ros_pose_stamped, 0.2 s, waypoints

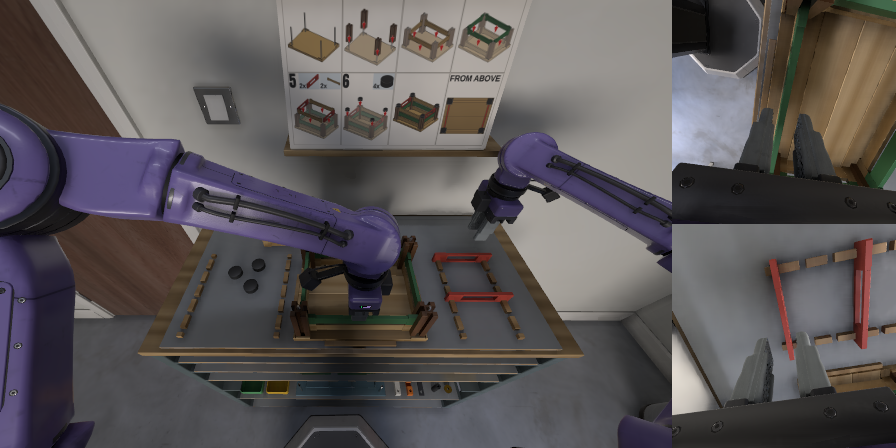R 531 -361 142, 0 0 -100, -100 2 0, 26. L 339 -49 135, 0 0 -100, 100 -2 0, 24. Base. Camera 130 -2 592, 69 -1 -72, -1 -100 0
right_pose: {position: {x: 0.5305, y: -0.3614, z: 0.1422}, orientation: {x: 0.700, y: -0.715, z: 0.000, w: 0.000}}
right_gripper: {position: 0.0257}
left_pose: {position: {x: 0.3393, y: -0.0488, z: 0.1349}, orientation: {x: -0.714, y: -0.700, z: -0.002, w: 0.001}}
left_gripper: {position: 0.0237}
base: {forward: 0.0000, left: 0.0000, turn_left: 0.000}

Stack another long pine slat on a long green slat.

right_pose: {position: {x: 0.5307, y: -0.3612, z: 0.1422}, orientation: {x: 0.699, y: -0.715, z: 0.000, w: 0.001}}
left_pose: {position: {x: 0.3425, y: -0.0439, z: 0.1388}, orientation: {x: -0.714, y: -0.700, z: 0.001, w: -0.002}}
